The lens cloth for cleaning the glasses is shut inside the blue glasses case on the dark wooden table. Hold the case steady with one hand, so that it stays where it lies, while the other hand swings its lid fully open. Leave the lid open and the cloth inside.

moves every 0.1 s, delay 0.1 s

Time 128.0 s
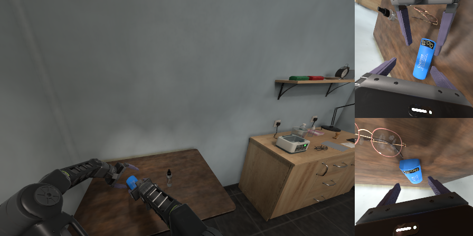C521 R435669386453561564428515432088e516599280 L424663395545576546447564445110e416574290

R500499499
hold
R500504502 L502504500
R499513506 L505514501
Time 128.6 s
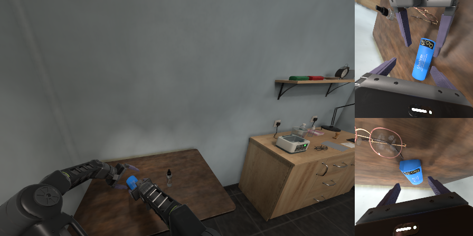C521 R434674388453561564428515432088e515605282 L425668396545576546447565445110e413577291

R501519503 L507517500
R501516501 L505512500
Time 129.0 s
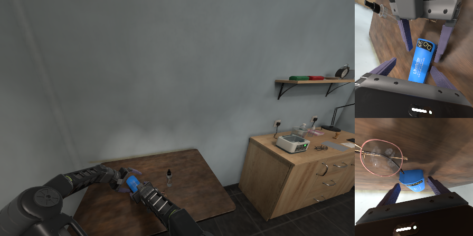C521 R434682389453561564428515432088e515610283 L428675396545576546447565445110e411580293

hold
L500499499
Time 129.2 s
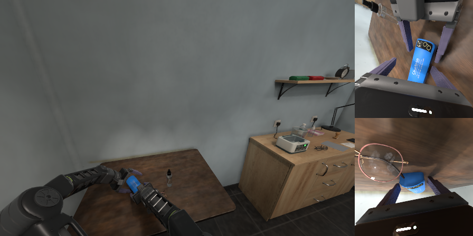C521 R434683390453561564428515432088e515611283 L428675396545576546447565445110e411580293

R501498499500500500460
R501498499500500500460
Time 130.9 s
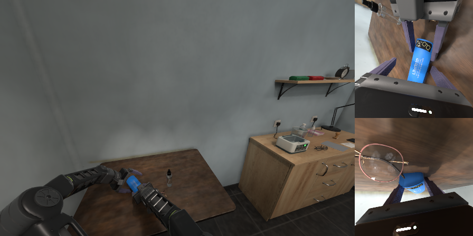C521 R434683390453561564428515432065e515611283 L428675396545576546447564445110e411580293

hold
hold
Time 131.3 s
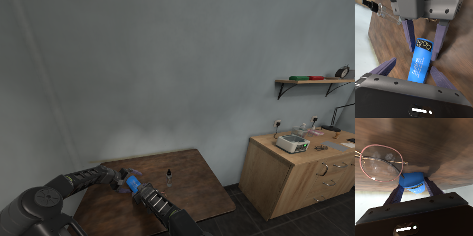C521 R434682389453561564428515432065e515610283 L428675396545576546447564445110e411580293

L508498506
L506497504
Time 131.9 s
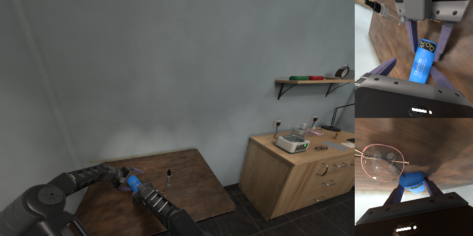C521 R435682390453561564428515433065e515610283 L430674398544577546447564445110e412579294

L502490500
L502490500
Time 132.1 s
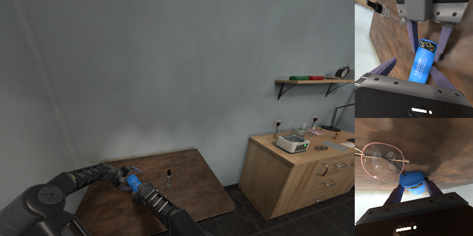C521 R435681390453560564428515433065e515610283 L430672398544577546447564445110e413578294

L503490500
L504487502
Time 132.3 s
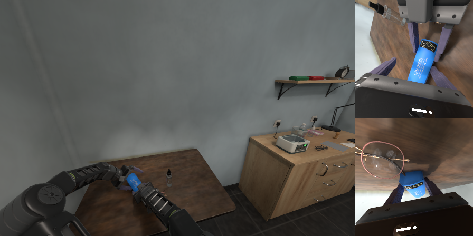C521 R435681390453560564427515433065e515610283 L430671398544577546447564445110e413578293

L505487503
L503491503
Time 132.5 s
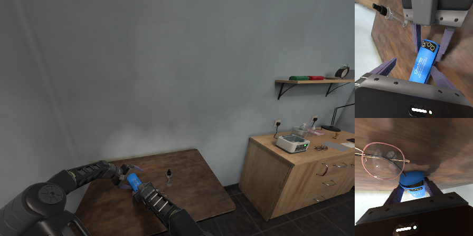C521 R435682390453561564428515432065e515610283 L431668399544577546447564445110e414577293

L502496501
hold
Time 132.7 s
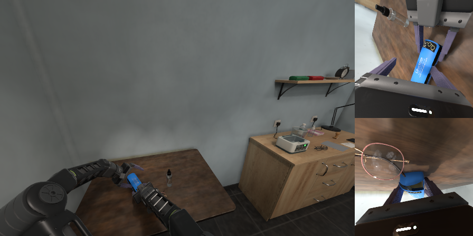C521 R434682390453561564428515432065e515610283 L431668399544577546447564445110e415576293

hold
R499501498501499500540
R499501498501499500540 L502498500
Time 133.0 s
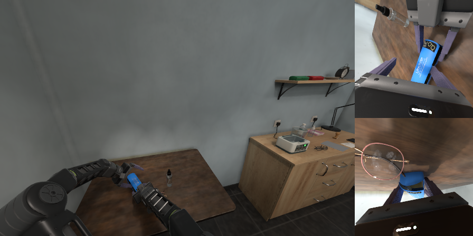C521 R434682390453561564428515432065e515610283 L431668399544577546447564445110e415576294

R500501498500500500540
R500500498500500500540
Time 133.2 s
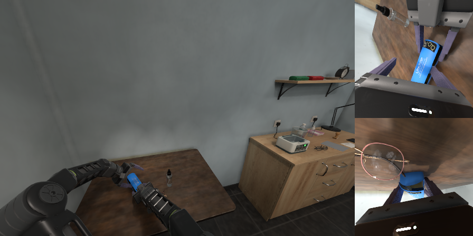C521 R434682390453561564428515433065e515610283 L431667400544577546447564445110e415576294

R501492498500499499540 L501499500500500500500
R504482500501499500532 L500499499
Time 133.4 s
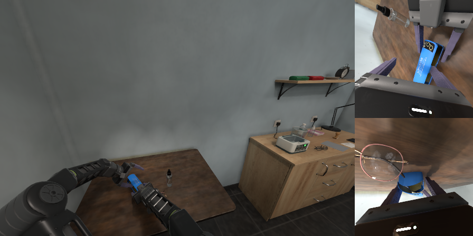C521 R435681389453561564428515432083e515609283 L431667400544577546447564445110e415576294

R507483503500500500500
R509488506
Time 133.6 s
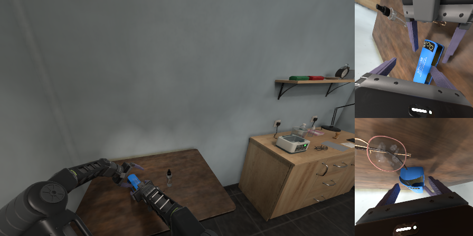C521 R436677390453561564428515432101e517607283 L431667400544577546447564445110e415576294

R509494508
R509500507
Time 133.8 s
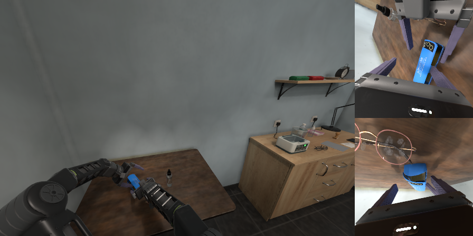C521 R438675392453561564428515432106e519607284 L431667400544577546447564445110e415576294

R506505503
R503506500 L501498499
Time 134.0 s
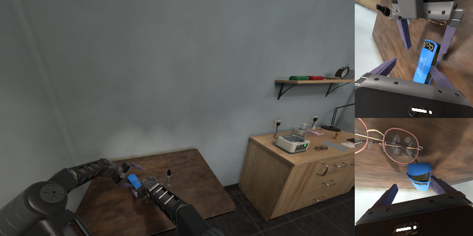C521 R439677393453561563428515432106e520609285 L431667400544577546447564445110e415576294

R500503499 L501494502
L503489505
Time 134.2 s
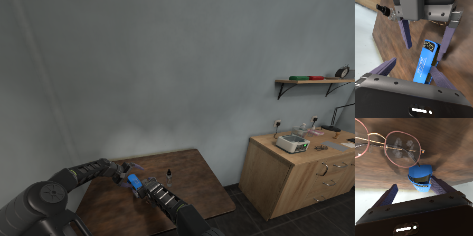C521 R439677394452561564428515432106e520609285 L431667400544577546447564445110e415576294

L505487508
L507486510e506498507
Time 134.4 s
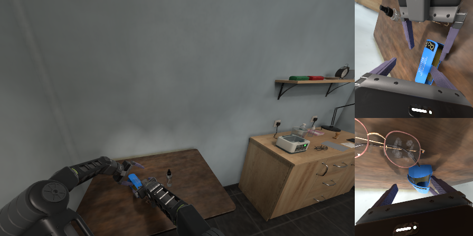C521 R439677394452561564428515432106e520609285 L432664402544577546447564445110e415576294

L509486513e506499510
L511488515
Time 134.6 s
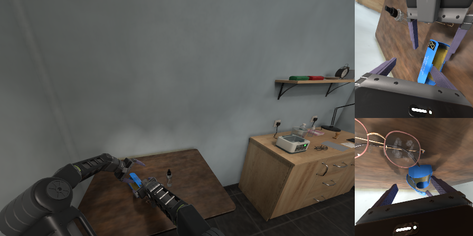C521 R439677394452561563428515432106e520609285 L434661405544577546447564445110e417575297

L513491515
L514494514
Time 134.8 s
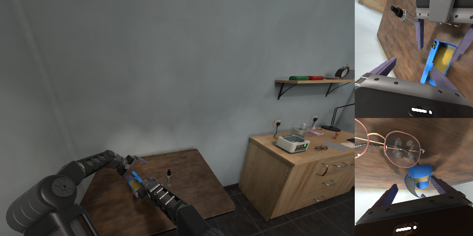C521 R439678394452561563428514432106e520609285 L437659409545577546447564445110e418576299

L514497512
L512501510
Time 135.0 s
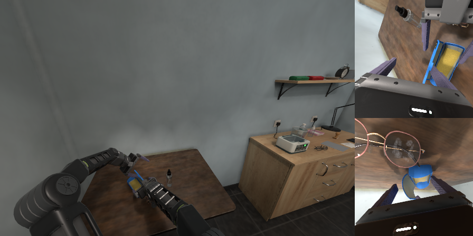C521 R439678394452561563428514432106e520609285 L440659412545577546446564445110e418577301

L509502508
L507502506
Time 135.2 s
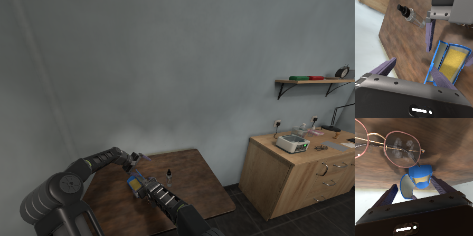C521 R439678394452561563428514432106e520609285 L442660414545577546447564445110e418578303

L506502505
L505503504
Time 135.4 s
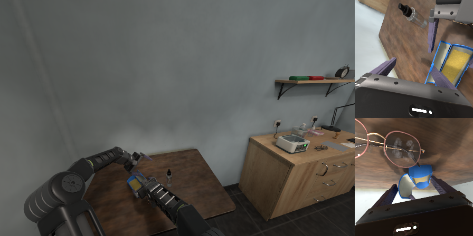C521 R439678394452561563428514432106e520609285 L443660415545577546447564445110e418579304

hold
hold
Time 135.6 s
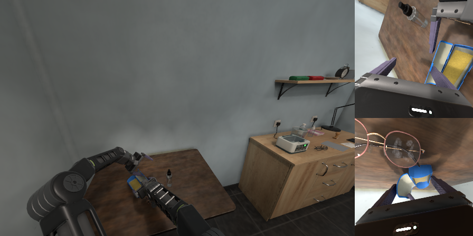C521 R439678394452561563428514432106e520609285 L444661416544577546447564445110e418580305

hold
hold
R502496497 L497495496
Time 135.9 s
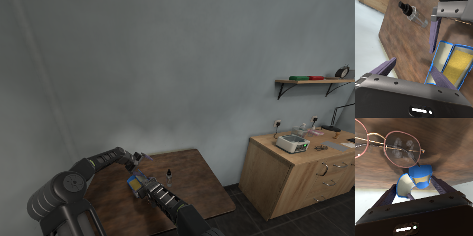C521 R439678394452561563428514432106e520609285 L444661416544577546447564445110e418579305

R502489494 L492490493
R502478492 L488483490
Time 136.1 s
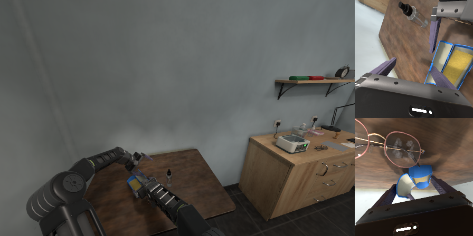C521 R440677393452561563428515432106e520606285 L443660415544577546447564445110e419578303

R504471489501500500504 L484476490
R508465484 L480467493
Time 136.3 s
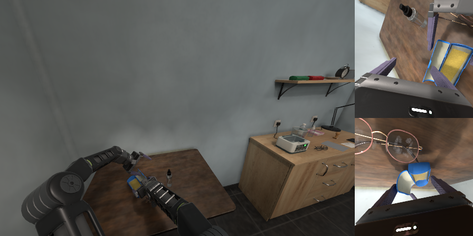C521 R440671391452561564428515432106e521600283 L440656413544577546447564445110e419576301

R511460480 L476461497
R512458476 L477458501e503499502
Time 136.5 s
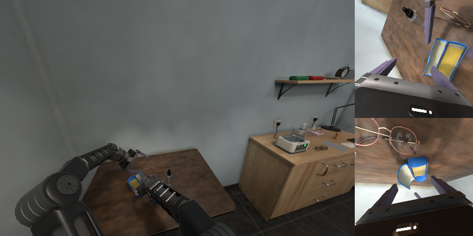C521 R442663388452560564428515432106e524590279 L435648412544577546447564445110e420575299

R514461472 L478464500500500501460e503499503
R521469471 L487482491500499507460e511487494
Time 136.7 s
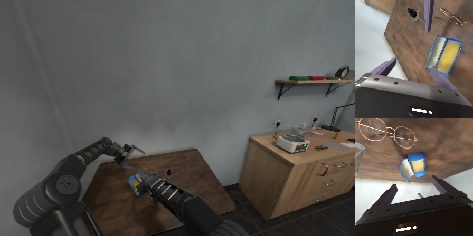C521 R444656384452560564428515432110e525585277 L431641413544577546447564445110e420574300

R526477471 L496503480500496514460
R528480471 L503517470499495521500
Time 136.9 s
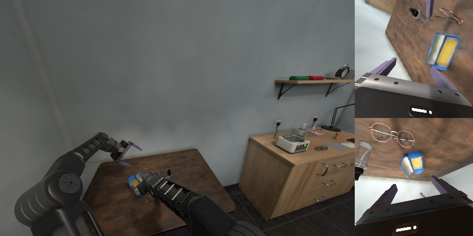C521 R450648376452560564428515432110e532573268 L427637410538580547443560444105e427568296

R528479471 L505524464498494526460
R530480470 L504529463497493528460
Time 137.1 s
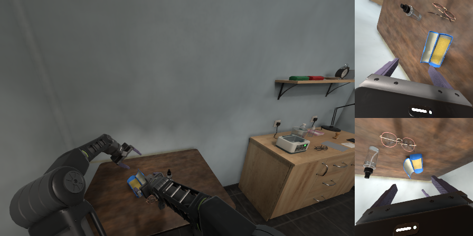C521 R456644370452560564428515432110e537566262 L428642403521585547436549441087e440558291

R530481470 L503531464496493528460
R528482472 L502532468496493528460
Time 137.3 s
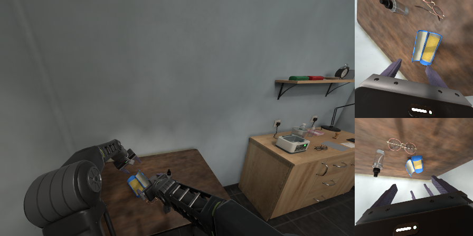C521 R461640365452560564428515432110e539563259 L428647398505588547431537438074e447556290

R527481472 L502532474496493527460
R528481472 L501528481496495521500
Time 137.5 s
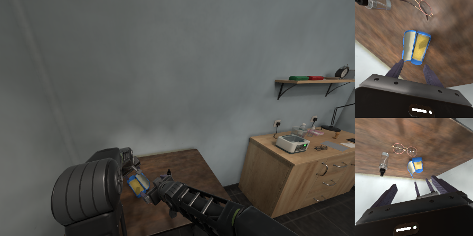C521 R469635357452560564428515432110e548557250 L429656389479588543429516432054e470553292

R527480471 L500525487496496514500
R526481469 L498527494498498507500
